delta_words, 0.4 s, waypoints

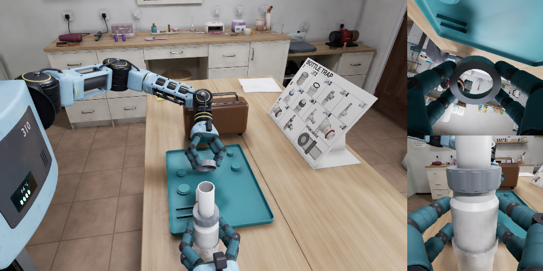R 4 468 341, -17 0 99, 99 1 17, 46, tips 19 -32 131, 19 31 131, -19 31 131, -19 -32 131. L 5 500 601, 5 51 -86, 93 28 23, 42, tips 19 29 130, 19 -29 131, -19 -30 131, -19 30 131. Base. Camera 608, 0 55 83, 100 1 0

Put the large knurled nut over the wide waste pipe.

R right 0 tipaway 0 close 15t500522495i500466486m500466486r500535487 L left 10 up 29 near 93 tipnear 29 ccw 3 tipleft 9 close 15t499486497i500523493m500524494r500478494 B500500500
